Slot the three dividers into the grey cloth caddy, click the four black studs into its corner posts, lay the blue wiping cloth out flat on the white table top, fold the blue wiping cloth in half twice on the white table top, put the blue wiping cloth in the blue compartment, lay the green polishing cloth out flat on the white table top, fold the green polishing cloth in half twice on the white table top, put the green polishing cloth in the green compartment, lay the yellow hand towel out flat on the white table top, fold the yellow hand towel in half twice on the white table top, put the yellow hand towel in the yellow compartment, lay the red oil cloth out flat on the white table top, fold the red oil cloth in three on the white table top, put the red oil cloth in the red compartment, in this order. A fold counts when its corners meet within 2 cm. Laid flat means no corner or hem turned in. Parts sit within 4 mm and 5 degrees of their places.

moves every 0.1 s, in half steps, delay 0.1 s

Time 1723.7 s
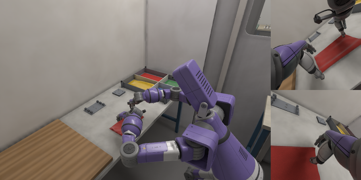C532 R489727534498600503462497593053t515513624i521581625m504581625r487581622e573679519 L477713478490599511569515429089t515505624i521401625m504401626r487401622e490673379

R520484487503466503500t500498500i500501500m500502500r500502500
R517484486505468503500t500494500i500505500m500506500r500506500
R513486487504470501500t500498500i500502500m500502500r500502500e534488523
R508488492502474502500t500495500i500505500m500505500r500505500
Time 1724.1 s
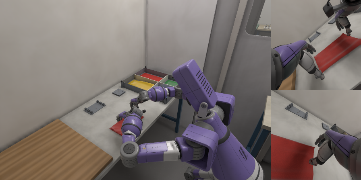C532 R492723531496600505441493580062t515508624i521585625m504586625r487586622e583678526 L477713478490599511569515429089t515505624i521401625m504401626r487401622e490673379

R507492496500482502500
R505498497500490500500
hold
hold
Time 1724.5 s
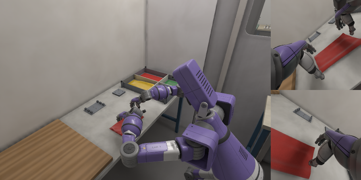C532 R494722530494600506432492572069t515505624i521589625m504589625r487589622e587677529 L477713478490599511569515429089t515505624i521401625m504401626r487401622e490673379

hold
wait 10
R497502503500508500500t500502500i500498500m500498500r500498500
R495504507502516502500t500505500i500496500m500497500
R493508508504522501500t500507500i500494500m500495500r500496500
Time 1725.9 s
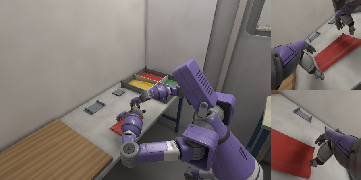C532 R494722531495600506434492574069t515505624i521588625m504589625r487589622e586677529 L477713478489599511569515429089t515505624i521401625m504401626r487401622e490673379

R494510510504528501500t500506500i500494500m500493500r500493500
R492512510504530501500t500505500i500494500m500495500
R490512512505530503500t500507500i500493500m500493500r500494500
R492510512505532503500t500504500r500495500
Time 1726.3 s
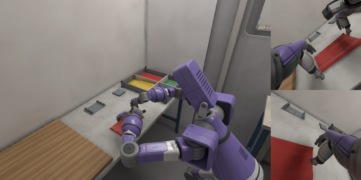C532 R492724533495599510449489586055t515512624i521581625m504582625r487582622e581678525 L476713478489599511569515429089t515505624i521401625m504401626r487401622e490673379

R492508512506532501500t500506500i500493500m500493500r500493500
R492510510506530501500t500509500i500493500m500490500r500489500
R492512512504530501500t500510500i500494500m500488500r500488500e466498469
R491512514504530501500t500510500i500491500m500489500r500489500
